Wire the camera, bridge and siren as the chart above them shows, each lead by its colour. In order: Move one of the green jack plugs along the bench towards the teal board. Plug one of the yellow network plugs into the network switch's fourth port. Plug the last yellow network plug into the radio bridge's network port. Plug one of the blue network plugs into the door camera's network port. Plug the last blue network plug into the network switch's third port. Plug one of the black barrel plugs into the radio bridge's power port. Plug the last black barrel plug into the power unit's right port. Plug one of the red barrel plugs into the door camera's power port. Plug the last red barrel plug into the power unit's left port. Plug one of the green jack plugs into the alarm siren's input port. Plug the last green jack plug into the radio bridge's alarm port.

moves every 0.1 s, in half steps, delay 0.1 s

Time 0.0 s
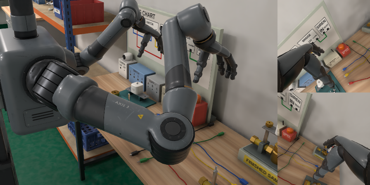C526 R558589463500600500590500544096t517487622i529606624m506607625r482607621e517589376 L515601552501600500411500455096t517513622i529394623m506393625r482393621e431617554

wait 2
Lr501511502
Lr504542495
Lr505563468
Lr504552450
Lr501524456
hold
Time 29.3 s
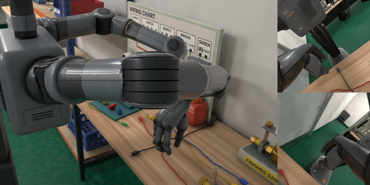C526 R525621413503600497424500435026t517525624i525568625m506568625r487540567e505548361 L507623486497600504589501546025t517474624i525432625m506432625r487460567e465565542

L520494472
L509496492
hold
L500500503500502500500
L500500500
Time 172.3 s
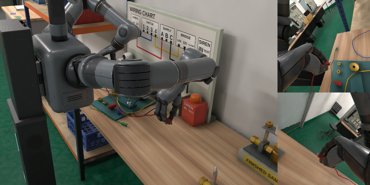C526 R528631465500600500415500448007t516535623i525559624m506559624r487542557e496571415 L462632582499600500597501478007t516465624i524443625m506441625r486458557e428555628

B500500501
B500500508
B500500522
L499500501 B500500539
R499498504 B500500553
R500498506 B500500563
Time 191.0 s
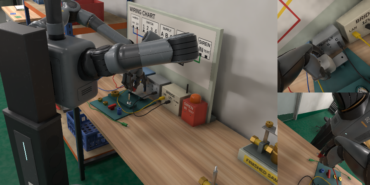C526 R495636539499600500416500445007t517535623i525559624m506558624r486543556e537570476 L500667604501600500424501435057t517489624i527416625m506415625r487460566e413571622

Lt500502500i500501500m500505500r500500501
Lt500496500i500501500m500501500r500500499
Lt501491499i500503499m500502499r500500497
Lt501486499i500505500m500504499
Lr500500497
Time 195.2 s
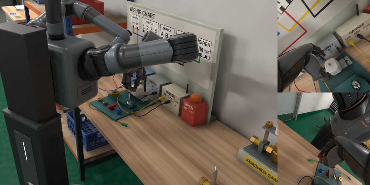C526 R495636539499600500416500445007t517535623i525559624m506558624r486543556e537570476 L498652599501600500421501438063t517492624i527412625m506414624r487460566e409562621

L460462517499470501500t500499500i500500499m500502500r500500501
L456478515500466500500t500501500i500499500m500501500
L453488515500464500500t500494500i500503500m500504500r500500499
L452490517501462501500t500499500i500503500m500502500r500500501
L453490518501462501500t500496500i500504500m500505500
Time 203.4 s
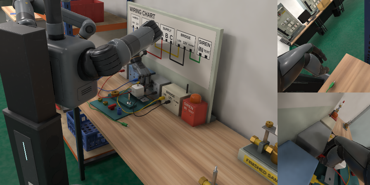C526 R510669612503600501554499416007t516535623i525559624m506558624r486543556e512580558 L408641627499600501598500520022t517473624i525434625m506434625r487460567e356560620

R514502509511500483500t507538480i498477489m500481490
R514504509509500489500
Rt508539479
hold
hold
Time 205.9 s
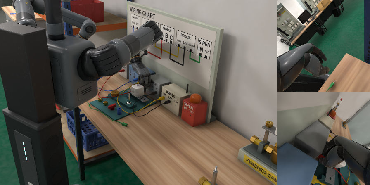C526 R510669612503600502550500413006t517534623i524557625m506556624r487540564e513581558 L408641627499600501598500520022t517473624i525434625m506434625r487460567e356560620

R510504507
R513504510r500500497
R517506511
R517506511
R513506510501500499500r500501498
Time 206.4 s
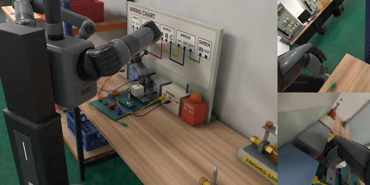C526 R511669612503600502550500413006t516534623i524557625m506556624r487540560e512581558 L407641626500600501598500520022t517473624i525434625m506434625r487460567e356560620

hold
hold
R506504503m500480488r500501499 L503502503
R500502497500500500500
R497502497
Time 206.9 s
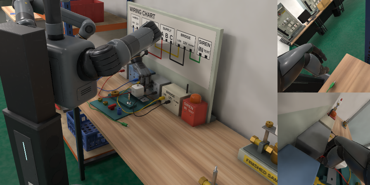C526 R511669612504600502550500413006t515534623i524557625m506557624r487542558e513581558 L408641626500600501598500520022t517473624i525434625m506434625r487460567e356560620

Rt506529487i499482492m500485492r500501499
Rt502511497i499494498m500495498r500500499
R500500500t500499500i500501500m500501500r500499500
R500498500t499499500i500501500m500501500r500499501e494492503
R500496500t499499500i500502500m500502500e496492501
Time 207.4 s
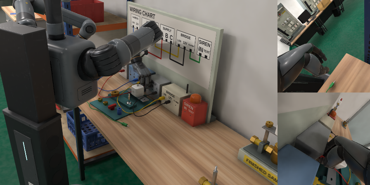C526 R511669612504600502550500413008t516533623i524558625m506557625r487542556e513581558 L408641627499600501598500520022t517473624i525434625m506434625r487460567e356560620

R500488500t500499500i500502500
R500480500t500495499i501506499m500506499r500500502
R499460499t501494500i501507500m500507500r500499505
R496444493t501497500i500505500m500506500r500499505
R489434483499504501500t501499501r500499506
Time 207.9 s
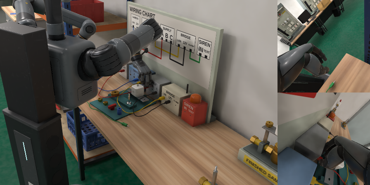C526 R511664612504600502550500413019t516528623i525564624m506563624r487541559e513577557 L408641627499600501598500520022t517473624i525434625m506434625r487460567e356560620

R479436470499510501500
R468444448499518501500r500500503
R461452429499524504500r500500502
R458460421497528506500
R459466416496532504500e528470455
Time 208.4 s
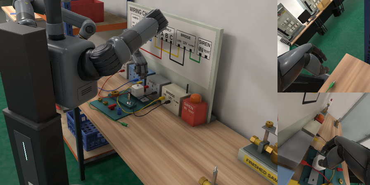C526 R504648601502600501539500408023t517527624i525566625m506566625r487540566e518566549 L408641627499600501598500520022t517473624i525434625m506434625r487460567e356560620

R465480416497534503500e528476455
R471498416499536501500e531486452
R478512418497536500500
R480518421499538499500
R480520421499538499500
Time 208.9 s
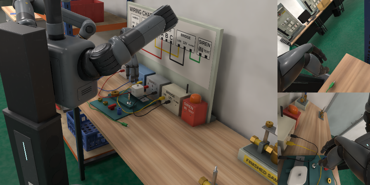C526 R495644579501600500509500400023t517527624i525566625m506566625r487540567e526561536 L408641627499600501598500520022t517473624i525434625m506434625r487460567e356560620

R479520419497538500500 L501500499
R478522421497538500500 L506508492500496500500
R478524421500538500500 L511518480500490500500
R479524419500538500500e521500439 L523532466501482501500
R480520418499538499500e520502435 L534544452504474501500
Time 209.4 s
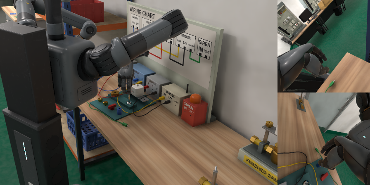C526 R489650557503600500473500404023t517527624i525566625m506566625r487540567e534562521 L409643625499600500597501523022t517473624i525434625m506434625r487460567e357560621

R482518422497536500500e520508432 L538552442504468501500
R485524431497532500500 L537556438503468500500
R489538449499524499500 L531560449503474500500e552520519
R490550467500516500500e514532486 L523566469501482499500
R494558486499508501500e514544509 L511564486500490500500
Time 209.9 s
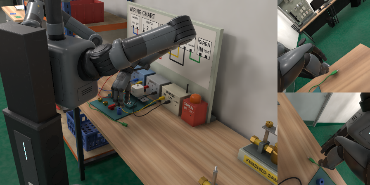C526 R484657538504600498445500416023t517527624i525566625m506566625r487540567e538564506 L418657610497600504588501548022t517473624i525434625m506434625r487460567e372565627

R499560496 L503558497
R501548499 L500544500
R501530499 L499528501
R499514499 L499512499
hold
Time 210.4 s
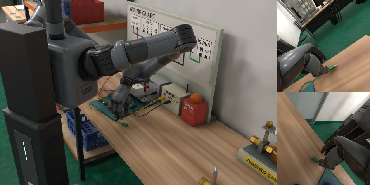C526 R484671536503600497442499418023t517527624i525566625m506566625r487540567e541573510 L419671609496600504586501551022t517473624i525434625m506434625r487460567e379572630

hold
hold
R500500500
R500502500 L500502500
R503512500500502500500 L500512500500504500500
R507522501500504500500 L501522501499510499500
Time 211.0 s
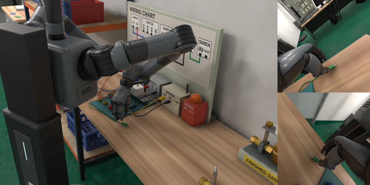C526 R484672536503600497442500418023t517527624i525566625m506566625r487540567e541573511 L420672608497600504586501551022t517473624i525434625m506434625r487460567e379572630

R507530501501506499500 L501530501499512499500
R504534501 L500534503500510500500
R503530500501502501500 L500530503
R501524499 L499524501
R501516499 L499514501
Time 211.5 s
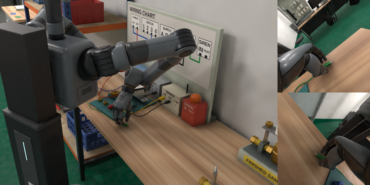C526 R485680536503600498439500420023t517527624i525566625m506566625r487540567e541577512 L420680609497600504590501544022t517473624i525434625m506434625r487460567e383576631

R500510500 L499508499
L499504499
Rt500501500
hold
Rt500503500i500497500m500498500 Lt500496500i500504500m500503500
Rt500505500i499495500m500496500 Lt500493500i499506500m500505500
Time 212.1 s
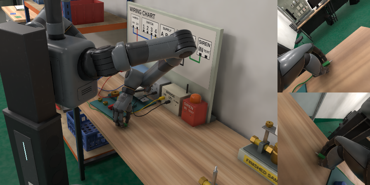C526 R485681536503600498440500420023t517527624i525566625m506566624r487540567e542579513 L420682609498600504590501544022t517473624i525434625m506434624r487460567e383577631

Rt500506500i499494500 Li499506500
R500502500t500506500i499494500m500496501 L500498500t500494500i499506500m500505500
R499496499t500507499i499494499m500496500 L500494500t500494500i499506500m500505500
R499480499499498501500t500507499i499494500m500495500 L501478499t500499499i500502499m500505500
R499460501499496501500t500501500i500498500m500494500 L500460497499502499500t501494498i500505498m500502499
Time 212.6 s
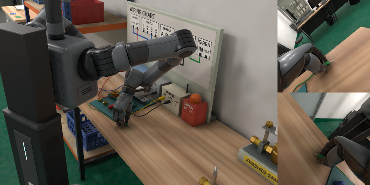C526 R485680536503600498440500420010t517533624i524558625m506560625r487540567e541578513 L420681609497600504590501544009t516467625i525441626m506441625r487460567e383577631

R499436504501492501500t500505499i500498499m500498499 L503438497497506497500t502483494i499508497m500505497r500500498
R500420508503490503500t501515495i499493497m500495497r500500498 L507420496496508499500t503474490i499513496m500509495r500500497e479454487
R503416511501486504500t502525490i499489495m500492494r500500497 L513416496496508499500t504472489i499514495m500511494
R507420516501482504500t503527489i499487495m500489494 L517420497497510500500t504474489i499515494r500500497
R517428523500476503500i499486494m500488494r500500497e489466491 L523430500497514500500m500512494r500500497
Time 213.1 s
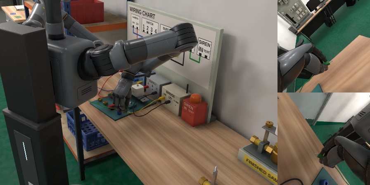C526 R485661538500600500448500415007t516535623i524557625m506559624r487540564e541570506 L422661608500600501592500539006t516464623i524442625m506441624r487460564e377567628

R528436528500470500500t504524490r500500497e487468504 L528438503497516500500r500500497
R535444530500464500500e490474507 L534446503500516500500r500500497
R540448528500464500500r500500497 L535450502500516500500
R540448528499464499500 L535450504500516500500r500499497
R537450528499464499500 L534448509500516500500
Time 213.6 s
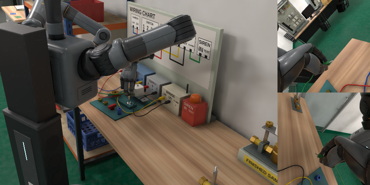C526 R494645545499600501476500403006t517535623i524557625m506558624r487540560e538563504 L430645609500600500597500525006t516464623i524442625m506442624r487460560e380561626

R537452528500464500500r500501498 L530450507500516500500
R535458527500468500500 L528456506500516500500r500499498
R525468520500478497500 L523470503501512501500e518482490
R514480511500486497500r500501499 L516482501501506501500
R506490506 L507492501
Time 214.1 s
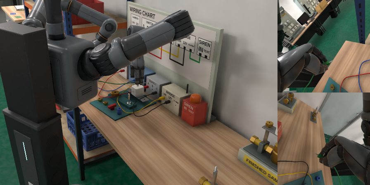C526 R502634552499600500503500400006t517535623i524557625m506558624r487541558e536559505 L438634610499600500599501512006t516464623i524442625m506442624r487458556e385556623

hold
hold
hold
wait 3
R500500500 L500502500
hold
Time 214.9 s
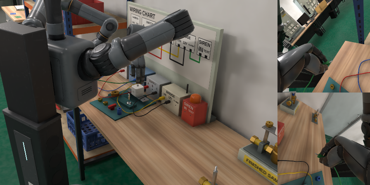C526 R503633552500600500505500400006t517535623i524557625m506558624r487542557e536558506 L438634610499600500599501511006t516464623i524442625m506442624r486458556e386555623

hold
hold
B500500497
B500500489
B500500476
B500500463
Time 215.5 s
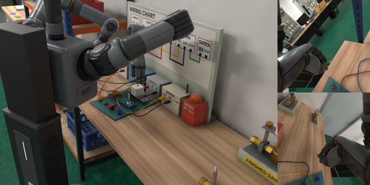C526 R503633551500600500503500400006t517535623i524557625m506558624r487542557e536558505 L440634610499600500600501510006t516464623i524442625m506442624r486458556e387555623

R503500497 L503498497 B500500453
L503498497500502500500 B500500444
R500500497 B500500436
B500500430
B500500426
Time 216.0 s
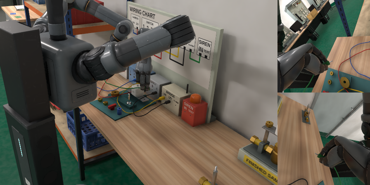C526 R510633532500600500482500402006t517535623i524557625m506558624r487542557e533558482 L460634603499600500599501489006t516464623i524442625m506442624r486458556e408555626

L501500499 B500500423
R500500497 B500500422
B500500423
B500500427
B500500433
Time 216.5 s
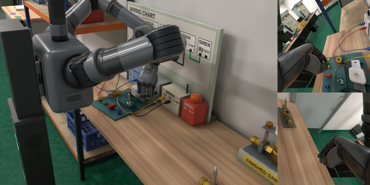C526 R512633503500600500455500411006t517535623i524557625m506558624r487542557e519558449 L484634585499600500592501461006t516464623i524442625m506442624r486458556e441555623

L497500500 B500500440
R500498503 B500500448
B500500459
B500500471
B500500482
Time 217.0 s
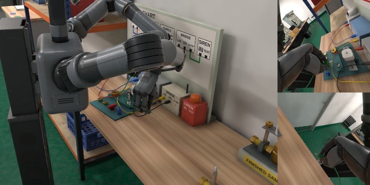C526 R509633484500600500438500421006t517535623i524557625m506558624r487542557e504558428 L497634570499600501582501443006t516464623i524442625m506442624r486458556e465555614

R499500504 L499500504
L499500504499498499500
Lt505475490i499515494r500499500
Rt505524490i499485494m500489495r500501499 L499500501500500500500
hold
